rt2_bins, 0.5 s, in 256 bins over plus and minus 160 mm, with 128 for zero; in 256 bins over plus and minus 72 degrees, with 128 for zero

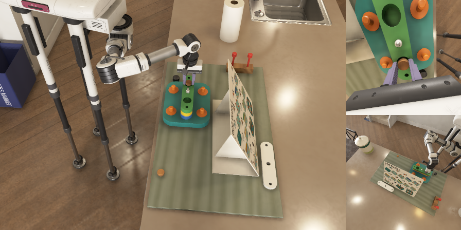R 631 -105 121, 0 0 -100, -97 -25 0, 29. Base. Camera 929 -1231 1226, -21 62 -76, 95 33 1

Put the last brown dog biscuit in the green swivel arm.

0 128 128 128 128 128 128 153 128 128 128
